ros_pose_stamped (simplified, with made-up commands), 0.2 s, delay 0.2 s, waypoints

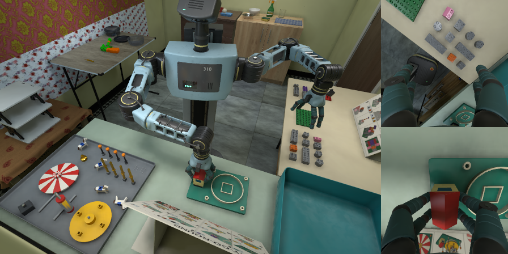R 455 44 848, 0 1 -100, 18 98 1, 38, tips 19 -27 130, 19 28 131, -19 28 131, -19 -27 131. L 169 506 977, 0 -1 -100, 92 39 0, 112, tips 19 66 131, 19 -66 131, -19 -66 131, -19 66 131. Base. Camera 932 52 1575, -72 -8 -69, -11 99 1
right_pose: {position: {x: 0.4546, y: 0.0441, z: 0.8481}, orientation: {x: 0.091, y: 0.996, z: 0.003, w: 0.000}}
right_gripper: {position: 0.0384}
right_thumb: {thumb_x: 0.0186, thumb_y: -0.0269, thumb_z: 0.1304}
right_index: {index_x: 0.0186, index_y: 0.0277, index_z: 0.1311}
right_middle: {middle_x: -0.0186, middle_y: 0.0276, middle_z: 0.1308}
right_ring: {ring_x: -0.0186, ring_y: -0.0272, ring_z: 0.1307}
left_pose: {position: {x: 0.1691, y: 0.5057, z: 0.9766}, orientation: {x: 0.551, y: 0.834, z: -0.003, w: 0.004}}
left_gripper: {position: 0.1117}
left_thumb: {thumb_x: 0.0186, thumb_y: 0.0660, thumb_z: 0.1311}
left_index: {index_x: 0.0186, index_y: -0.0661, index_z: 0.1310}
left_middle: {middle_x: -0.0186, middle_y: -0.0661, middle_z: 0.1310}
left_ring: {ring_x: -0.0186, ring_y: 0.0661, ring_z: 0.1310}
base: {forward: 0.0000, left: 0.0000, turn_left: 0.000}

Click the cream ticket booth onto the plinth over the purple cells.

right_pose: {position: {x: 0.4547, y: 0.0415, z: 0.8455}, orientation: {x: 0.091, y: 0.996, z: 0.003, w: 0.001}}
right_gripper: {position: 0.0234}
right_thumb: {thumb_x: 0.0186, thumb_y: -0.0101, thumb_z: 0.1255}
right_index: {index_x: 0.0186, index_y: 0.0012, index_z: 0.1217}
right_middle: {middle_x: -0.0186, middle_y: 0.0016, middle_z: 0.1218}
right_ring: {ring_x: -0.0186, ring_y: -0.0018, ring_z: 0.1221}
left_pose: {position: {x: 0.1689, y: 0.5049, z: 0.9771}, orientation: {x: 0.551, y: 0.834, z: -0.002, w: 0.003}}
left_thumb: {thumb_x: 0.0186, thumb_y: 0.0661, thumb_z: 0.1310}
